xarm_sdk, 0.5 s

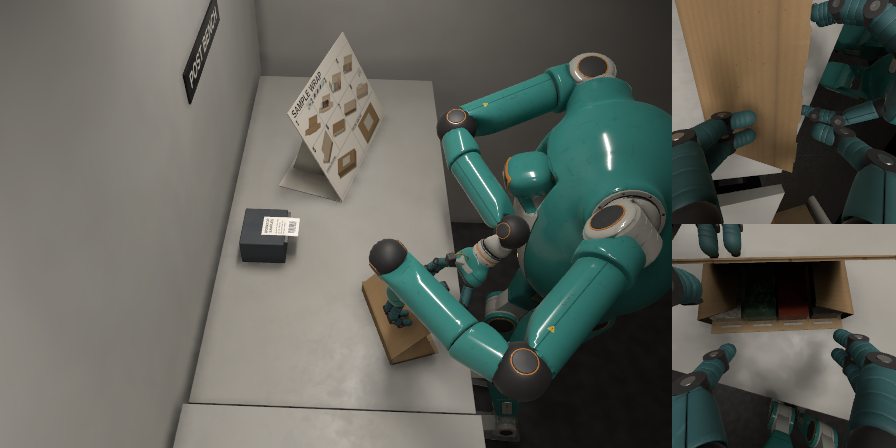R 306 200 56, 52 20 -83, 43 -90 5, 108, tips 0 -63 146, 12 62 147, -12 62 147. L 342 278 100, -37 -18 -91, -82 -40 41, 57, tips 0 37 135, 12 -36 136, -12 -38 138. Base. Camera 421 989 1141, 11 -66 -74, -99 -17 1
right.set_servo_cartesian([306.3, 200.0, 55.6, 176.4, -33.9, 27.3])
right.set_gripper_position(730)
right.move_thumb(0.0, -63.4, 146.0)
right.move_index(11.5, 61.9, 147.2)
right.move_middle(-11.5, 62.0, 146.6)
left.set_servo_cartesian([341.7, 278.2, 99.8, 155.8, 0.1, -64.3])
left.set_gripper_position(382)
left.move_thumb(0.0, 36.8, 134.6)
left.move_index(11.5, -36.1, 135.8)
left.move_middle(-11.5, -37.8, 137.8)
base.move(0.0, 0.0, 0.0)

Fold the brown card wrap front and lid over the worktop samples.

right.set_servo_cartesian([325.1, 151.5, 62.8, 178.0, -31.6, 26.8])
right.set_gripper_position(689)
right.move_thumb(0.0, -59.0, 145.9)
right.move_index(11.5, 59.8, 147.1)
right.move_middle(-11.5, 58.2, 146.6)
left.set_servo_cartesian([336.1, 275.1, 102.0, 155.8, 0.1, -63.8])
left.set_gripper_position(399)
left.move_thumb(0.0, 38.9, 136.8)
left.move_index(11.5, -37.2, 138.0)
left.move_middle(-11.5, -37.7, 139.0)
base.move(0.0, 0.2, 0.0)
